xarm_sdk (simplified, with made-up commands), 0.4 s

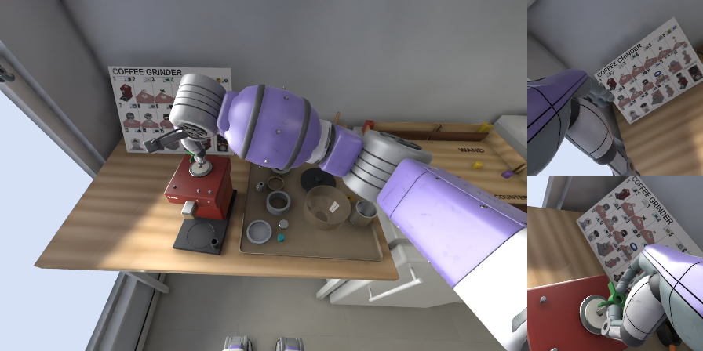R 426 171 217, 5 0 -100, 83 56 4, 8, tips 18 31 106, 18 62 108, 6 45 63, -10 43 56. L 359 449 410, 9 0 -100, -100 0 -9, 96, tips 15 12 123, 21 -106 124, 4 -106 125, -13 -107 122. Base. Head 1 51. Camera 77 2 580, 63 1 -78, 2 -100 0
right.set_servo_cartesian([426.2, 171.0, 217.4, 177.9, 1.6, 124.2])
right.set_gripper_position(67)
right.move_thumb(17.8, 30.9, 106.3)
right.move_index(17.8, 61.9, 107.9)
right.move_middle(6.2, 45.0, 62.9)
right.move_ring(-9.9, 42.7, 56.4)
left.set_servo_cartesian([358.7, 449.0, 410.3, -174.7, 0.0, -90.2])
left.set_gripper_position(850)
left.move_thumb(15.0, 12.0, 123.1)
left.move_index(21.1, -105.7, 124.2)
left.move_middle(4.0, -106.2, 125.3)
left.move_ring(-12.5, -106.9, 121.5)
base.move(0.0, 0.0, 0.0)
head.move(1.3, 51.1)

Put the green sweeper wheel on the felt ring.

right.set_servo_cartesian([425.6, 171.6, 207.8, 177.9, 1.6, 124.2])
right.set_gripper_position(0)
right.move_thumb(17.8, 35.9, 104.2)
right.move_index(19.1, 55.1, 104.8)
right.move_middle(6.1, 45.0, 62.8)
right.move_ring(-9.9, 42.4, 56.2)
left.set_servo_cartesian([358.8, 448.9, 410.3, -174.7, 0.0, -90.2])
